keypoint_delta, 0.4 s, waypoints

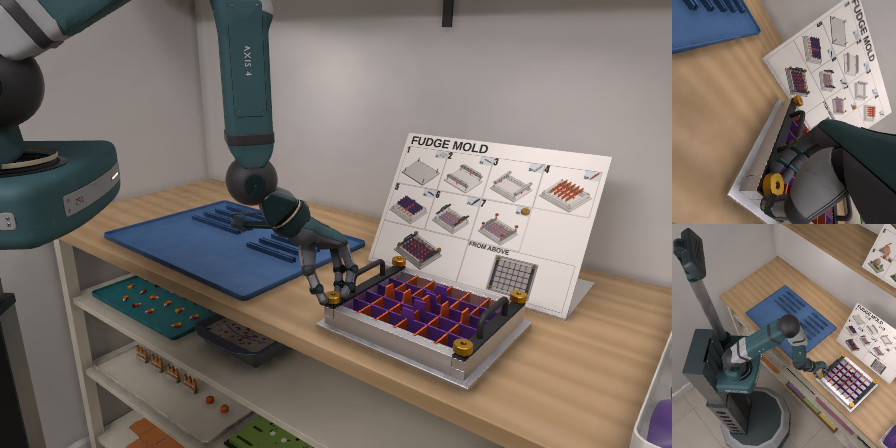R -3 394 795, 21 95 -25, 76 0 65, 23, tips 15 23 124, 24 61 126, 6 61 126. Base. Camera 1309, 0 33 95, 100 0 0

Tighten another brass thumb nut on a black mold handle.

R499501499514500512484500487t504541483i496479491m499479489 B500500500
